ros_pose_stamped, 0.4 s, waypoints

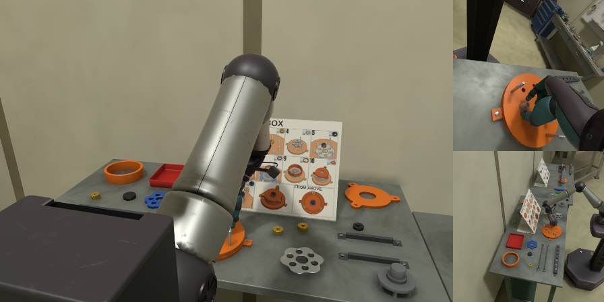R 523 63 49, 1 0 -100, -78 62 0, 11, tips 15 29 124, 15 65 125, 7 44 68, -10 41 62, -21 40 55. Base. Camera -259 -172 586, 89 26 -36, 28 -96 -1
pose: {position: {x: 0.5232, y: 0.0634, z: 0.0494}, orientation: {x: -0.436, y: 0.900, z: -0.001, w: 0.002}}
gripper: {position: 0.0108}
thumb: {thumb_x: 0.0149, thumb_y: 0.0286, thumb_z: 0.1240}
index: {index_x: 0.0150, index_y: 0.0651, index_z: 0.1253}
middle: {middle_x: 0.0067, middle_y: 0.0436, middle_z: 0.0684}
ring: {ring_x: -0.0098, ring_y: 0.0407, ring_z: 0.0616}
little: {little_x: -0.0214, little_y: 0.0399, little_z: 0.0555}
base: {forward: 0.0000, left: 0.0000, turn_left: 0.000}

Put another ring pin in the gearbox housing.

pose: {position: {x: 0.5163, y: 0.0933, z: 0.0973}, orientation: {x: -0.436, y: 0.900, z: -0.001, w: 0.002}}
gripper: {position: 0.0109}
thumb: {thumb_x: 0.0149, thumb_y: 0.0281, thumb_z: 0.1241}
index: {index_x: 0.0149, index_y: 0.0652, index_z: 0.1253}
middle: {middle_x: 0.0067, middle_y: 0.0436, middle_z: 0.0711}
ring: {ring_x: -0.0098, ring_y: 0.0410, ring_z: 0.0654}
little: {little_x: -0.0214, little_y: 0.0397, little_z: 0.0581}
